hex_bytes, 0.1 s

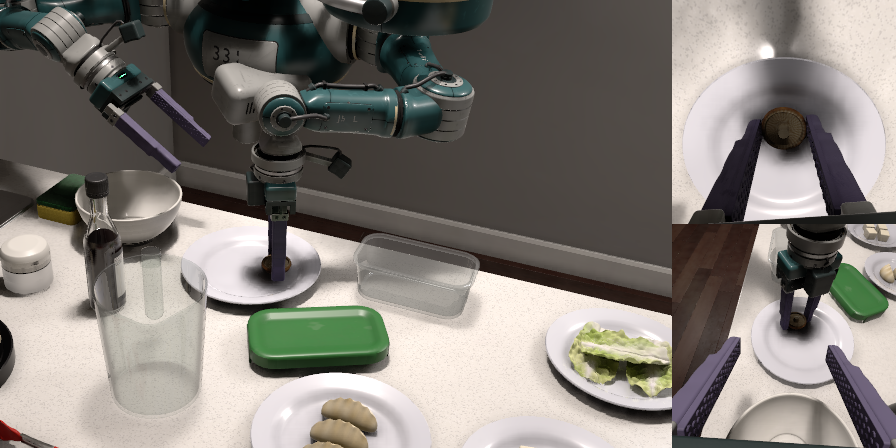R -175 524 1060, 77 57 -27, -33 0 -95, 80. L -44 653 987, 0 100 0, 16 0 -99, 40. Camera 673, 3 51 86, 100 -6 0

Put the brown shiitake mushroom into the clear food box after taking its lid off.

80080080080080080000080080080080080080087E
